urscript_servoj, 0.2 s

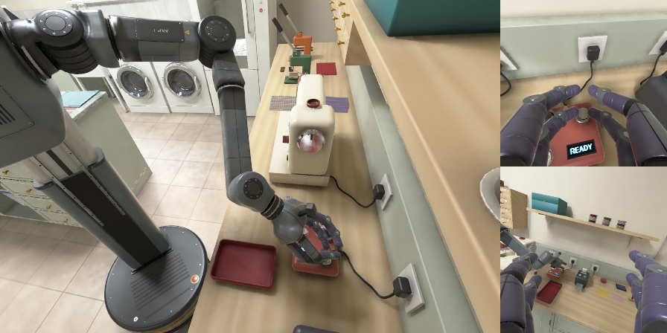R joints -16 29 11 144 -93 52 -142, 464 -47 502, 54 84 -7, 83 -51 24, 151, tips 22 -87 176, 22 87 176, -22 87 176, -22 -87 176. L joints 52 77 -93 101 2 -50 -160, 672 544 112, 66 43 -62, 55 -83 0, 11, tips 22 16 176, 22 -15 176, -22 -17 176, -22 17 176. Torso joints 831. Camera 809 275 695, -62 34 -71, 55 83 -10
servoj([-0.2761, 0.5088, 0.1917, 2.5051, -1.6153, 0.9007, -2.4792]) # right
rq_move(0) # right
set_thumb([0.022, -0.087, 0.176]) # right
set_index([0.022, 0.087, 0.176]) # right
set_middle([-0.022, 0.087, 0.176]) # right
set_ring([-0.022, -0.087, 0.176]) # right
servoj([0.9054, 1.3497, -1.6309, 1.7706, 0.0433, -0.8705, -2.7849]) # left
rq_move(236) # left
set_thumb([0.022, 0.016, 0.176]) # left
set_index([0.022, -0.015, 0.176]) # left
set_middle([-0.022, -0.017, 0.176]) # left
set_ring([-0.022, 0.017, 0.176]) # left
set_torso([0.831])

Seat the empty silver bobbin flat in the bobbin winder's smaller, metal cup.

servoj([-0.2771, 0.5083, 0.1922, 2.5050, -1.6141, 0.9007, -2.4808]) # right
servoj([0.9050, 1.3415, -1.6289, 1.7458, 0.0434, -0.8531, -2.7863]) # left
set_thumb([0.022, 0.016, 0.177]) # left
set_middle([-0.022, -0.004, 0.172]) # left
set_ring([-0.022, 0.005, 0.172]) # left
